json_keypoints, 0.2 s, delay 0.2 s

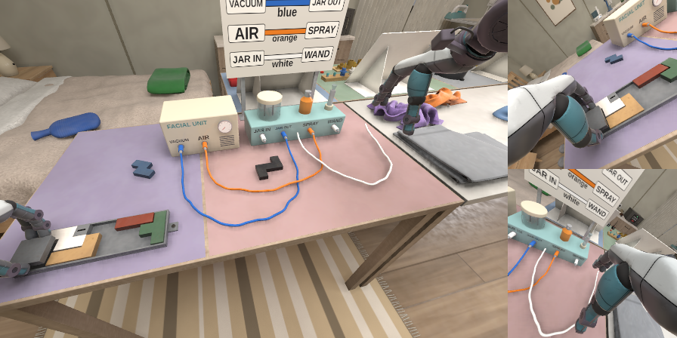R 610 -501 984, 2 -1 -100, 97 -26 2, 119, tips 21 -14 152, 30 128 154, 5 130 155. L 562 352 843, 9 0 -100, -99 8 -9, 50, tips 21 -21 153, 30 -91 155, 6 -91 155. Camera 258 -24 1232, 70 -21 -69, -29 -96 0
{"right": {"points": [607.8, -500.7, 1104.3, 543.2, -483.5, 982.8, 677.5, -519.1, 985.8], "thumb": [21.4, -13.6, 151.9], "index": [30.1, 127.7, 154.3], "middle": [5.3, 130.3, 154.8]}, "left": {"points": [551.3, 352.3, 962.7, 527.0, 354.7, 840.1, 596.6, 349.2, 846.2], "thumb": [21.4, -20.6, 152.9], "index": [30.2, -91.0, 154.6], "middle": [5.9, -91.1, 154.5]}}

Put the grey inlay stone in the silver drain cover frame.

{"right": {"thumb": [21.4, -13.2, 152.1], "index": [30.1, 129.3, 153.9], "middle": [5.3, 129.6, 154.8]}, "left": {"points": [549.9, 352.6, 961.1, 532.8, 354.3, 839.1, 588.0, 350.0, 844.0], "thumb": [22.3, -35.4, 151.0], "index": [29.9, -82.3, 152.5], "middle": [6.0, -85.5, 153.3]}}
